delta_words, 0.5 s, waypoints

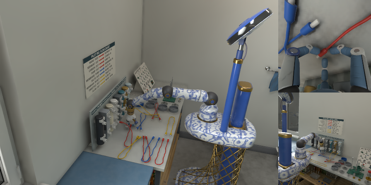R -52 1149 1746, -2 98 20, -100 -1 -5, 29, tips 0 -22 133, 20 12 133, -19 11 133. Base. Camera 1158, 1 43 90, 100 -2 0

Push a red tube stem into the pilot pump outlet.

R down 13 tipaway 0 close 16t500507500i493495500m509494500 B500500500
